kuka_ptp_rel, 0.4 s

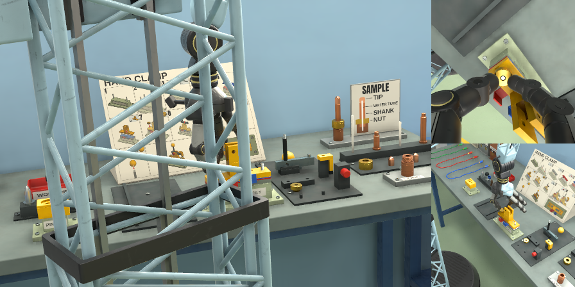R joints 72 66 13 126 47 -17 -49, 284 -366 112, 0 0 -100, 44 -90 0, 11, tips 0 -18 176, 30 125 157, 0 16 179, -30 124 157. Torso joints 899. Camera -952 478 585, 79 -55 -28, -59 -81 -7

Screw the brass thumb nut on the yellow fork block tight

PTP_REL {A1 -6.89, A2 -1.29, A3 -6.87, A4 0.30, A5 -22.69, A6 4.15, A7 -21.13}
GRIP(11.0)
SET_middle({middle_x 0.0, middle_y 0.3, middle_z -1.0})
SET_torso({t1 -2.0})
